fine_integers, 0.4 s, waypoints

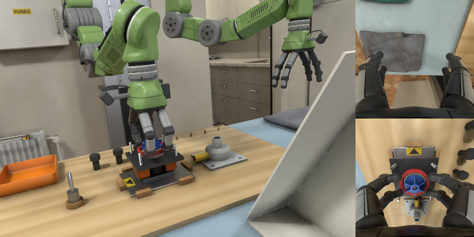R 571 -138 80, 0 0 -100, -100 0 0, 48, tips 19 -32 133, 18 31 131, -18 32 130, -18 -33 132. L 478 386 153, 0 0 -100, 0 -100 0, 126, tips 18 74 147, 18 -74 147, -18 -74 147, -18 74 147. Base. Camera 1091 -290 280, -89 38 -25, 41 91 -9
57144,-13767,7994,22222,-22187,29,4793,1880,-3245,13281,1842,3148,13119,-1842,3198,13043,-1842,-3281,13179,47826,38629,15305,31410,2,-30,12610,1842,7400,14657,1842,-7407,14654,-1842,-7406,14654,-1842,7408,14653,0,0,0

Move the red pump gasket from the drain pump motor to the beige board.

56934,-13531,10737,22357,-22046,19,3345,1865,-2460,13042,1842,1756,12620,-1842,1780,12576,-1842,-1827,12643,47833,38626,15299,31420,1,-38,12610,1842,7402,14656,1842,-7410,14652,-1842,-7410,14652,-1842,7410,14652,-1,-2,0
